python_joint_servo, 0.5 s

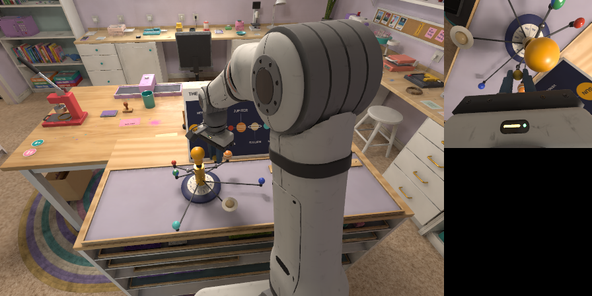R joints -13 15 111 0 53 60, 511 103 153, 0 0 -100, 73 68 0, 20. Torso joints 520. Base. Camera 7 141 658, 73 -8 -67, -11 -99 0
arm.servo_j([-0.227, 0.267, 1.943, -0.005, 0.929, 1.050])
arm.gripper.move(0.020)
torso.move(0.520)
base.move(0.000, 0.000, 0.000)

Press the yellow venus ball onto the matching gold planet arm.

arm.servo_j([-0.227, 0.278, 1.952, -0.005, 0.908, 1.050])
arm.gripper.move(0.015)
